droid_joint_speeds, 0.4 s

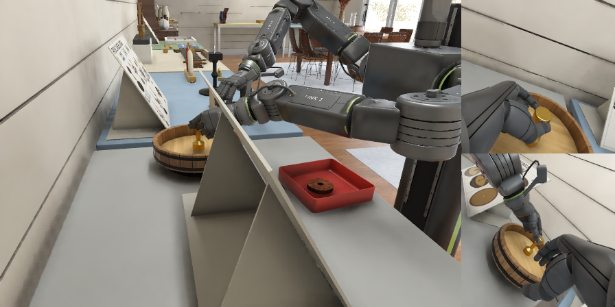R joints -41 143 36 116 43 -12 84, 550 -90 108, 27 21 -94, 74 58 34, 40, tips 13 13 105, 18 65 105, 4 65 105, -10 65 102, -23 68 92. L joints 90 33 -94 97 31 -44 140, 652 -2 105, 37 -78 -51, -91 -42 0, 12, tips 14 -24 104, 12 -59 103, 5 -38 52, -9 -36 47, -18 -35 43. Torso joints 542. Base. Camera 758 753 366, -22 -89 -41, -97 23 1

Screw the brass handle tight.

[-0.01, -0.01, 0.00, 0.00, -0.01, 0.00, 0.00, 0.50, 0.000, 0.000, 0.000, 0.000, 0.000, 0.000, 0.000, 0.000, 0.000, 0.000, 0.000, 0.000, 0.000, 0.000, 0.000, 0.03, 0.01, -0.03, -0.04, 0.11, 0.12, -0.10, 1.00, -0.003, 0.000, 0.001, 0.000, 0.000, 0.000, 0.000, 0.000, 0.000, 0.001, -0.004, -0.001, 0.000, 0.000, 0.000, 0.002, 0.000, 0.000, 0.000]
